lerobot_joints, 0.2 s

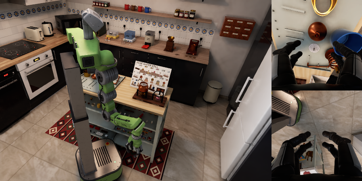R joints 71 -3 -3 123 105 157 103, 150 -498 71, -9 -4 -100, 43 -90 0, 31, tips 18 -24 147, 18 23 146, -18 24 147, -18 -24 146. L joints 75 8 65 29 132 134 -72, 205 656 157, 2 -7 -100, 61 79 -4, 88, tips 18 52 147, 18 -52 147, -18 -52 147, -18 52 146. Torso joints 808. Base. Camera -207 -1132 1109, 39 72 -58, 90 -44 6
{"right_j1.pos": 70.6, "right_j2.pos": -2.5, "right_j3.pos": -3.1, "right_j4.pos": 122.7, "right_j5.pos": 105.2, "right_j6.pos": 157.3, "right_j7.pos": 102.8, "right_grip.pos": 25, "right_thumb_x.pos": 18.3, "right_thumb_y.pos": -23.6, "right_thumb_z.pos": 146.5, "right_index_x.pos": 18.4, "right_index_y.pos": 23.4, "right_index_z.pos": 146.3, "right_middle_x.pos": -18.4, "right_middle_y.pos": 23.9, "right_middle_z.pos": 146.8, "right_ring_x.pos": -18.4, "right_ring_y.pos": -23.6, "right_ring_z.pos": 146.4, "left_j1.pos": 75.2, "left_j2.pos": 8.0, "left_j3.pos": 65.1, "left_j4.pos": 28.8, "left_j5.pos": 131.9, "left_j6.pos": 134.4, "left_j7.pos": -72.2, "left_grip.pos": 70, "left_thumb_x.pos": 18.4, "left_thumb_y.pos": 51.8, "left_thumb_z.pos": 146.9, "left_index_x.pos": 18.4, "left_index_y.pos": -52.0, "left_index_z.pos": 146.7, "left_middle_x.pos": -18.4, "left_middle_y.pos": -51.8, "left_middle_z.pos": 146.7, "left_ring_x.pos": -18.4, "left_ring_y.pos": 51.7, "left_ring_z.pos": 146.5, "t1.pos": 808.1, "forward.pos": 0.0, "left.pos": 0.0, "turn_left.pos": 0.0}

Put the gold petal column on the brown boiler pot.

{"right_j1.pos": 70.5, "right_j2.pos": -2.5, "right_j3.pos": -3.1, "right_j4.pos": 122.8, "right_j5.pos": 105.2, "right_j6.pos": 157.2, "right_j7.pos": 102.9, "right_grip.pos": 24, "right_thumb_x.pos": 18.3, "right_thumb_y.pos": -23.2, "right_thumb_z.pos": 146.5, "right_index_x.pos": 18.4, "right_index_y.pos": 22.7, "right_index_z.pos": 146.2, "right_middle_x.pos": -18.4, "right_middle_y.pos": 23.8, "right_middle_z.pos": 146.9, "right_ring_x.pos": -18.4, "right_ring_y.pos": -23.9, "right_ring_z.pos": 146.5, "left_j1.pos": 80.7, "left_j2.pos": 16.9, "left_j3.pos": 54.0, "left_j4.pos": 28.5, "left_j5.pos": 135.4, "left_j6.pos": 126.4, "left_j7.pos": -66.0, "left_grip.pos": 70, "left_thumb_x.pos": 18.4, "left_thumb_y.pos": 51.9, "left_thumb_z.pos": 146.9, "left_index_x.pos": 18.4, "left_index_y.pos": -52.4, "left_index_z.pos": 146.7, "left_middle_x.pos": -18.4, "left_middle_y.pos": -52.5, "left_middle_z.pos": 146.5, "left_ring_x.pos": -18.4, "left_ring_y.pos": 51.8, "left_ring_z.pos": 146.4, "t1.pos": 808.1, "forward.pos": 0.0, "left.pos": 0.1, "turn_left.pos": 0.0}
